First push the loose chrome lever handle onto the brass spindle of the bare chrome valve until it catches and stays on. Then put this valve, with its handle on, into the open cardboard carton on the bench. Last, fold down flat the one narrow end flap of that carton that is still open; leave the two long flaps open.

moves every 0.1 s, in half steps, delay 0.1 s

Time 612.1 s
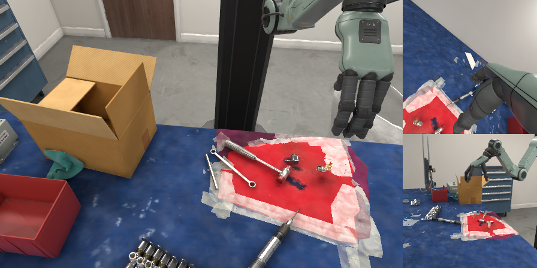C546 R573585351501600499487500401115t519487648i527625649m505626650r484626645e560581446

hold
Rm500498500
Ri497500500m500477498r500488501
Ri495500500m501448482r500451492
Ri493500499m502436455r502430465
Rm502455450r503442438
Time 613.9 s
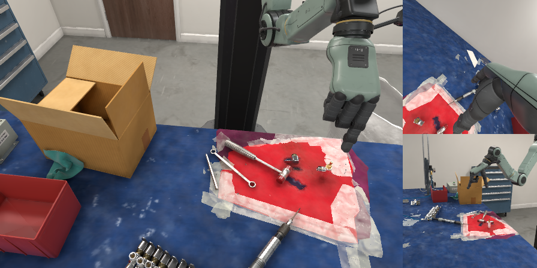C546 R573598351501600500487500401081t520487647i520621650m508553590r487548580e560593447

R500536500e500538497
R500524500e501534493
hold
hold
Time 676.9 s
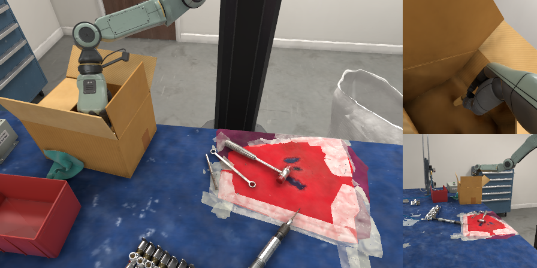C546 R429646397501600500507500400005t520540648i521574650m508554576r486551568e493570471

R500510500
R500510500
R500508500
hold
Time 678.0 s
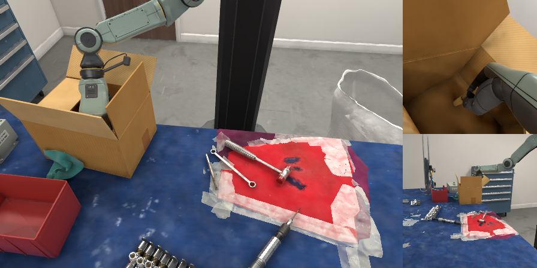C546 R429649397501600500507500400005t520540648i521574650m508554576r486551568e492569471

R499502501
hold
hold
hold
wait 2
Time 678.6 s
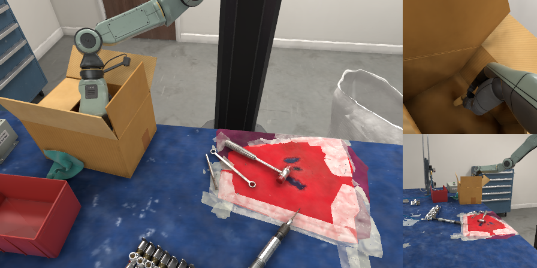C546 R429650397501600500507500400005t520540648i521574650m508554576r486551568e491568471

R500500500
R500502500
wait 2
Rt501515495i502485495
Rt501505499i501495499
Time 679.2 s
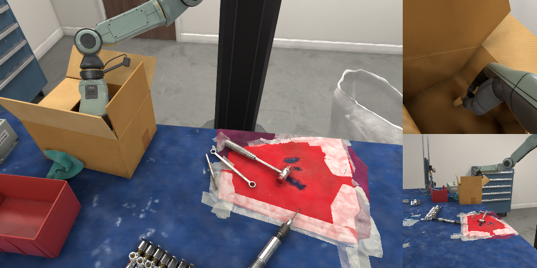C546 R429650397501600500507500400005t520540648i521574650m508554576r486551568e491568470

Rt500499500i500501500
hold
Ri500501500
Rt501500500
Rt501499500i500501500
Rt500494500i499505500m500500501r500499501
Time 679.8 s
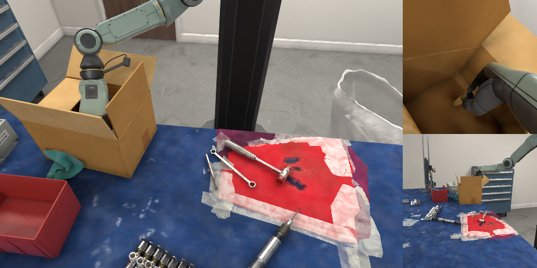C546 R429650397501600500507500400008t520538648i521577650m508554576r486551568e491568470

Rt499488500i498509500m500498504r500498506
Ri499508500m500497506r500497508
Rm500500506r500498508
Rt500498500m500500508r500499506
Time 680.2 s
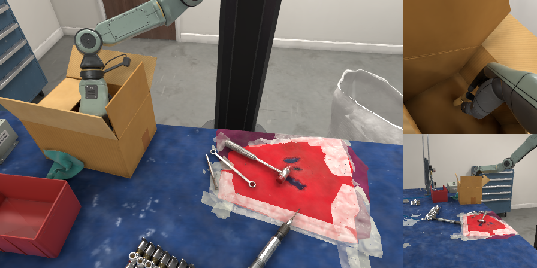C546 R429650397501600500507500400021t520528648i520585650m508552580r486549573e491568470

Rm500501507
R500496500
R500492500r500500501
R501486501m500500501
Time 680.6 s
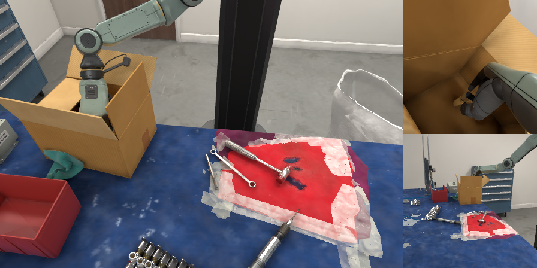C546 R429650397501600500507500400025t519526648i520586650m508552588r486548579e491568470

R501480501
R500474500
R500472500
R500474500
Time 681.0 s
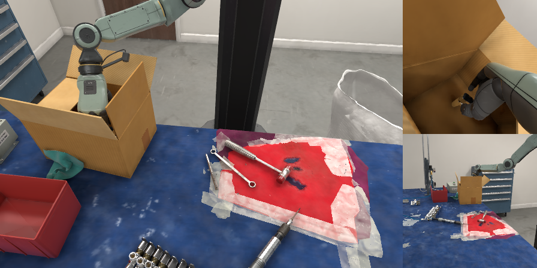C546 R429646397501600500507500400025t519526648i520586650m508552589r486548579e493570471

R500478500
R500482500
R500488500
hold
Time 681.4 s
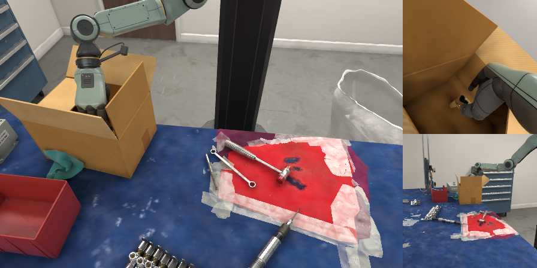C546 R429641397501600500507500400025t519526648i520586650m508552589r486548579e493571472

hold
R501492499
R501484499
R501472501
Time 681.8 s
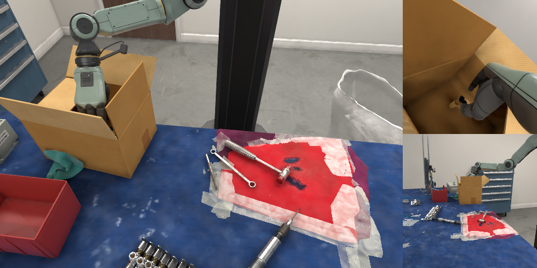C546 R429639397501600500507500400025t519526648i520586650m508552589r486548579e494571472

R501460501
R503444503
R504432501
R503422500
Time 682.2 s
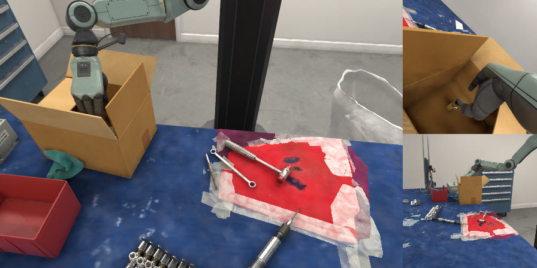C546 R429630397501600500507500400024t519526648i520586650m508552589r486548579e495572473

R504414499500502500500
R508412497500506506500
R515414496502508510500
R524416495503512514500
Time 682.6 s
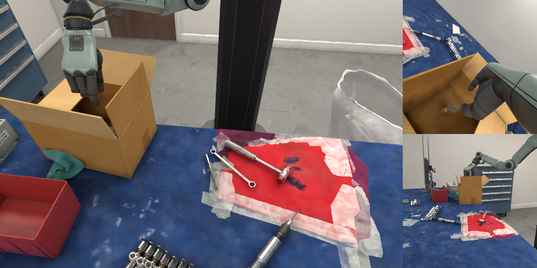C546 R430612397498600499505499400024t519526648i520586650m508552589r486548579e496572472

R528418494503516520500
R535428492503518523500
R544440490503518523500
R559462485505516521500
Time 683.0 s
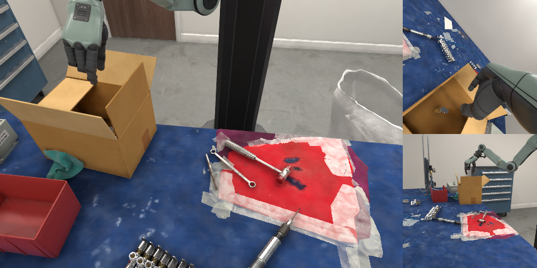C546 R436594396484599502493500400024t519526648i520586650m508552589r486548579e502576471

R573480479503516520500
R585494479503516520500
R586504480503514520500
R573516485503512517500
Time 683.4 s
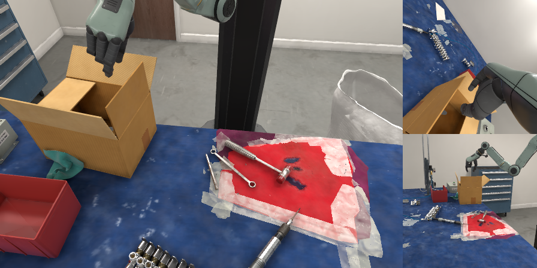C546 R450588393469595506480500402024t519526648i520586650m508552589r486548579e516582470

R552530489502510513500
R525548494502506507500
R506558497
R494556500
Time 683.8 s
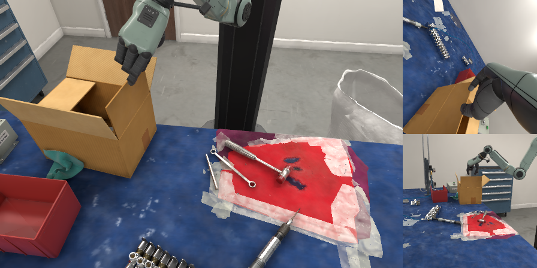C546 R462594391460591510473499404024t519526648i520586650m508552589r486548579e528587474

R492544503
R494530503
R496516501
R497508500
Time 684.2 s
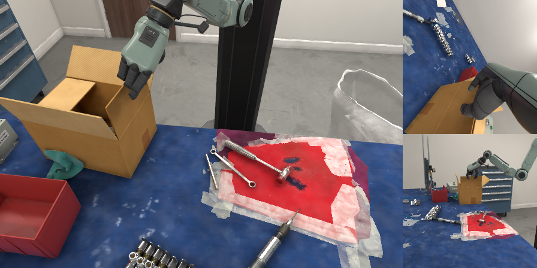C546 R461604391461591511473499404024t519526648i520586650m508552589r486548579e530589478

hold
hold
hold
R494500503
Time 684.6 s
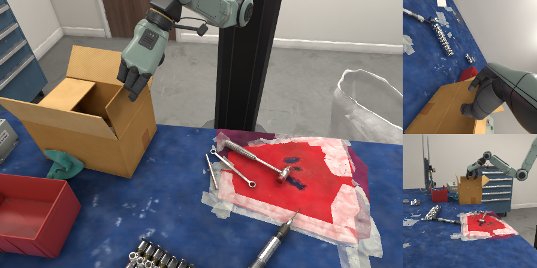C546 R460605391461591510473499404024t519526648i520586650m508552589r486548579e530589478

R490500504
R483500506
R477500506499500499500
R475500506499500496500
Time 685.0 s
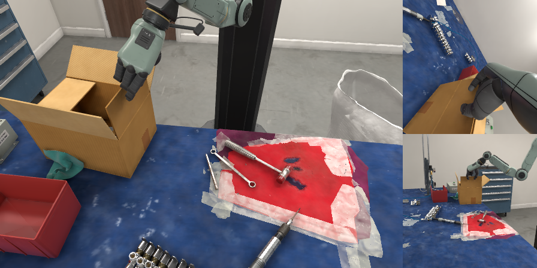C546 R457605392461591510473499404024t519526648i520586650m508552589r486548579e529589478

R473500507498500493500
R472502509497500492500
R468504510497500492500
R468504510497500492500
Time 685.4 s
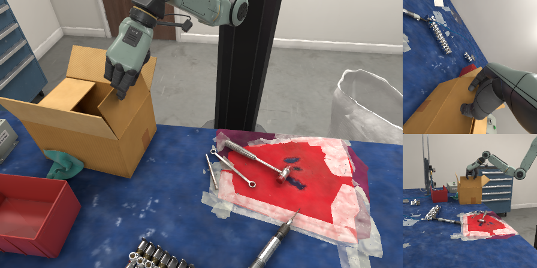C546 R452606393466594509473499404024t520526648i520586650m508552589r486548579e525588477

R470506510497500492500
R475508509498500493500
R479510505498502493500
R483508503497500494500t499501501
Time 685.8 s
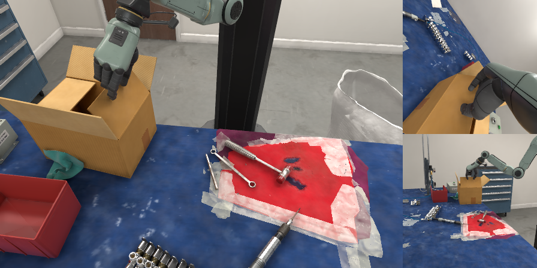C546 R445608395472596507473499404024t520526648i520586650m508552589r486548579e521586477

R487506504499500496500
R493504502
hold
Rt500500499
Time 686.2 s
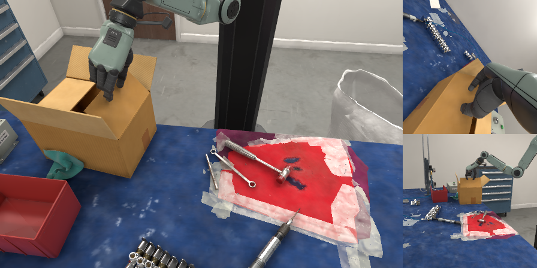C546 R443609396475596507472499404024t519527649i520586650m508552589r486548579e518585477

hold
hold
R494504503500500497500
R487508504499500496500
R482514504497500494500
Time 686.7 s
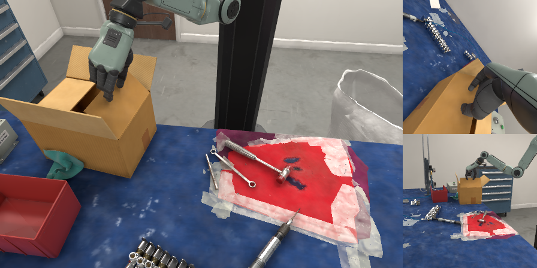C546 R443609396475597507472499404024t519527648i520586650m508552589r486548579e518585477

R477518506497500492500
R477520506497500492500
R479522505497500492500
R483524506497500492500
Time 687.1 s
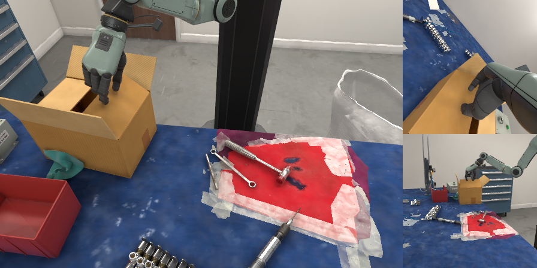C546 R439613397481598505472499404024t519527648i520586650m508552589r486548579e515584477

R485526507497500492500
R486526506498500493500
R489522503498500493500
R490520502497500494500
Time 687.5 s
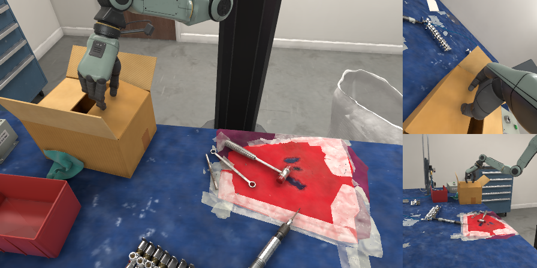C546 R435619398487599503472500404024t519527648i520586650m508552589r486548579e512583477

R493520502497500494500
R496516501499500496500
R496512501499500496500
R499510501
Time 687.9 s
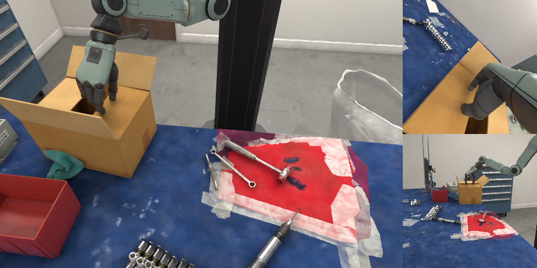C546 R434623398492600502473500404024t519527648i520586650m508552589r486548579e510582477

R500508503
R500508503
hold
Rt500499501i499500500
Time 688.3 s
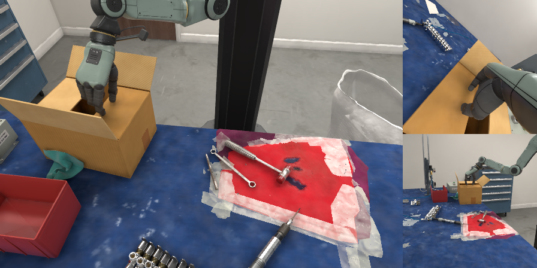C546 R434624398493600501473499404023t519527648i520586650m508552589r486548579e509582477

hold
Rt500498501
R501506501
R501502501t501496500i500501500
R500494503t501494500i500502500
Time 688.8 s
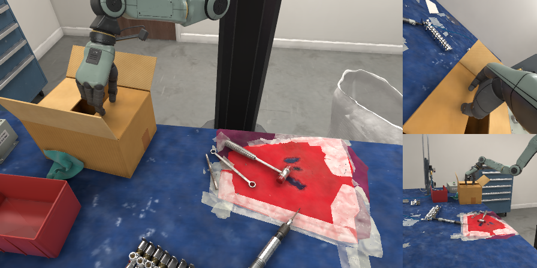C546 R434624398493600501472499404023t519527649i519587650m508552589r486548579e509582477

R500484503t501495500i500501500
R500472500t500496500i500504500
R500466500t499500500i500502500
R503462500t500497500i500504500
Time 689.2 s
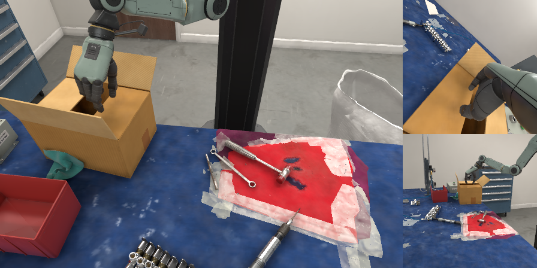C546 R434620399493600501473499404031t520521649i520590650m508552589r486548579e509582477

R504460499t499500500i500501500
R506460497t500496500i500504500
R507462498t500499500i500501500
R511464497t500496500i500504500
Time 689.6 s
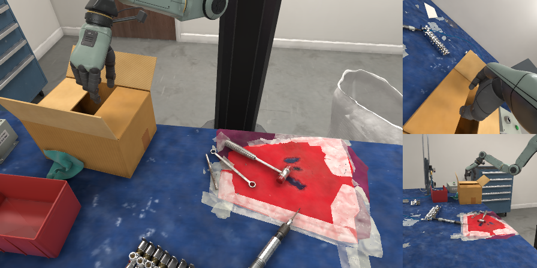C546 R435611398492600501472499404034t519519649i520593650m508552589r486548579e508581476

R515464496t500499500i500501500
R520464494t500496500i500504500
R521466493t500499500i500501500
R523468491t500496500i500504500
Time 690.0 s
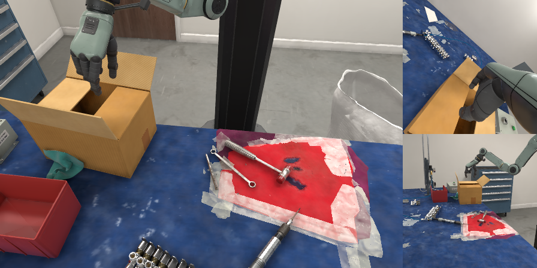C546 R438603397492600501472499404039t519516649i520596650m508552589r486548579e508580475

R525468491t500499500i500501500
R527470493t500496500i500504500
R527470493t500499500i500501500
R527470493t500496500i500504500
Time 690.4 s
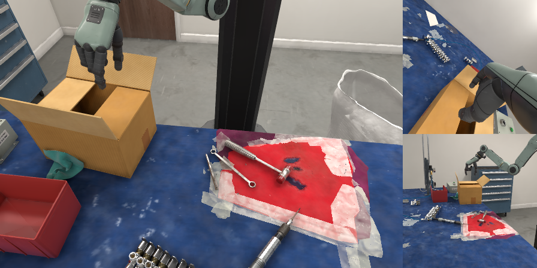C546 R444596396492600501472499404043t519513649i519599650m508552589r486548579e509580473

R528470491t500498500i500501500
R530470490t500495500i500505500
R527470490t500498500i500502500
R525472491t500496500i500505500
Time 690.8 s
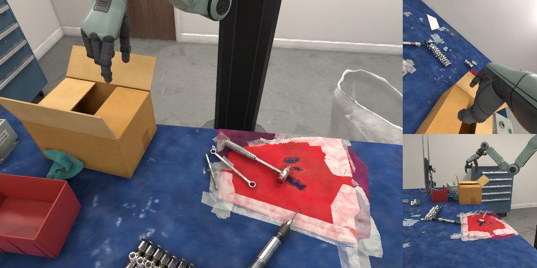C546 R450589394492600501472499404049t519510649i519603650m508552589r486548579e510580471

R524476493t500498500i500502500
R520482494t500495500i500505500
R514486497t500497500i500502500
R508490497t500495500i500504500
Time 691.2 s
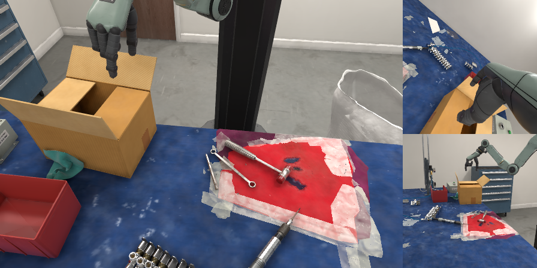C546 R455584392493600501472499404055t519506649i519607650m508552589r486548579e511579469

R506494497t500493500i500506500
Rt500490500i500510500
Rt500489499
Rt500490499i500509499
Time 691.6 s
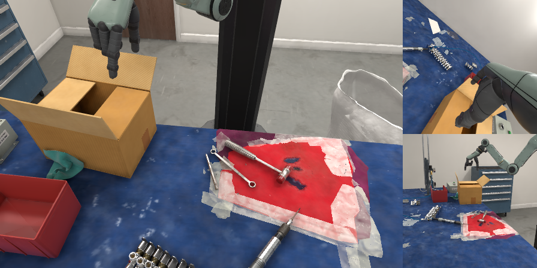C546 R456583392493600501473499404069t519496649i519616650m508552589r486548579e511579468

Rt500492498i500508498
Rt500496499
hold
hold
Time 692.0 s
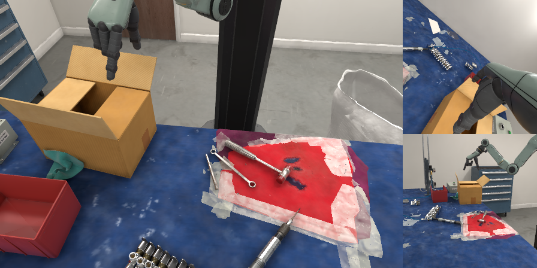C546 R456583392493600502473499404082t519487648i519625648m508552589r486548579e511579468

hold
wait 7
R500498500
hold
hold
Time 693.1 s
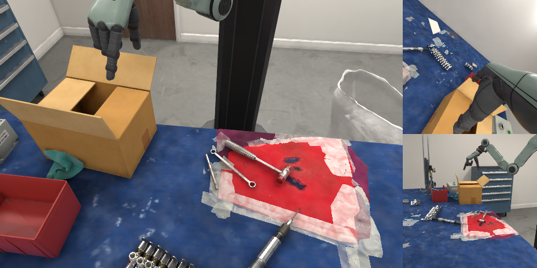C546 R456583392493600501473499404083t519487647i519625648m508552589r486548579e511579468

hold
hold
hold
hold
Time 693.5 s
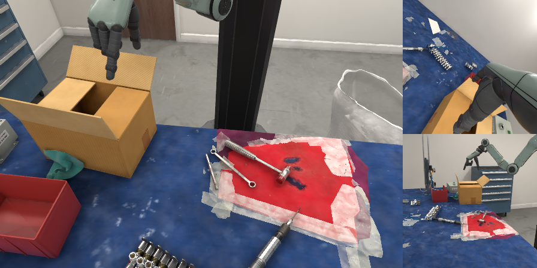C546 R456583392493600501473499404083t519487647i519625648m508552589r486548579e511579468

hold
hold
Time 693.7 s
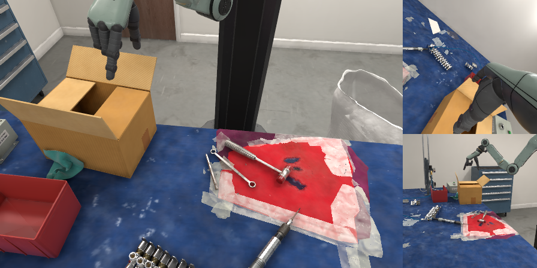C546 R456583392493600501473499404083t519487647i519625648m508552589r486548579e511579468

hold
hold
hold
hold
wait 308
done
